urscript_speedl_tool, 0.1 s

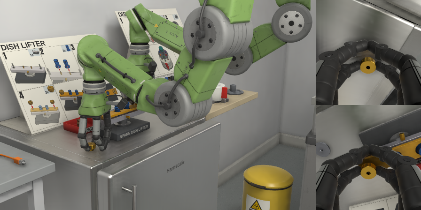R -53 332 1250, 0 100 0, -84 0 -54, 0, tips 18 -4 146, 18 6 147, -18 17 146, -18 -18 146. L -163 405 1051, 0 100 0, -30 1 -95, 0, tips 18 4 145, 18 -6 146, -18 -17 146, -18 17 146. Base. Camera 422, 0 27 96, 100 -1 0

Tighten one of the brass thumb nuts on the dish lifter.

speedl(in_tool([0.000, 0.000, 0.000, 0.00, 0.00, 0.00]), a=5) # right
rq_move(253) # right
set_thumb([0.000, -0.141, 0.030]) # right
set_index([0.000, 0.165, 0.050]) # right
set_middle([0.000, 0.120, 0.040]) # right
set_ring([0.000, -0.120, 0.040]) # right
speedl(in_tool([0.000, 0.000, 0.000, 0.00, 0.00, 0.00]), a=5) # left
rq_move(255) # left
set_thumb([0.000, 0.000, 0.000]) # left
set_index([0.000, 0.000, 0.000]) # left
set_middle([0.000, 0.000, 0.000]) # left
set_ring([0.000, 0.000, 0.000]) # left
set_base([0.000, 0.000, 0.00])
